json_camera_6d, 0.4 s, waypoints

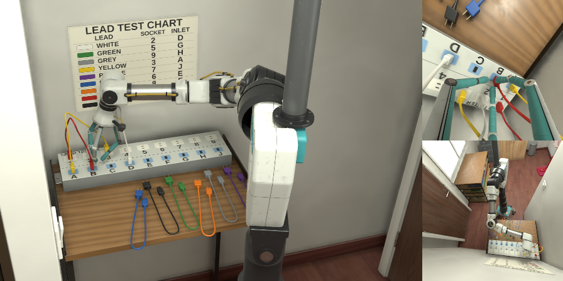R -393 60 2051, -26 84 48, -91 -6 -40, 17, tips 0 -17 198, 11 7 197, -12 7 197. Base. Camera 2116, 3 -83 -56
{"arm": {"position": [-0.393, 0.060, 2.051], "rotation": [0.308, 0.541, -0.783, -0.915, -0.058, -0.400], "gripper": 0.017, "thumb": [0.000, -0.017, 0.198], "index": [0.011, 0.007, 0.197], "middle": [-0.012, 0.007, 0.197]}, "base": [0.000, 0.000, 0.000]}

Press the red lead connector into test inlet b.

{"arm": {"position": [-0.407, 0.078, 2.057], "rotation": [0.307, 0.542, -0.782, -0.914, -0.059, -0.400], "gripper": 0.032, "thumb": [0.000, -0.022, 0.199], "index": [0.020, 0.012, 0.200], "middle": [-0.020, 0.012, 0.200]}, "base": [0.000, 0.000, 0.000]}
